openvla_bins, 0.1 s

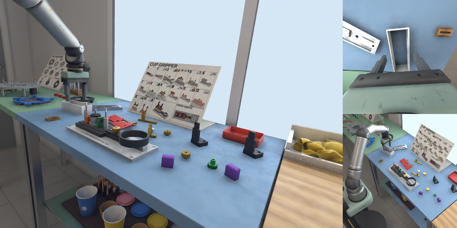R -450 -78 872, -8 97 24, -46 18 -87, 75. Base. Camera 246, 8 -97 -25

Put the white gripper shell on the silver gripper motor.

127 134 130 128 128 128 175 128 128 128
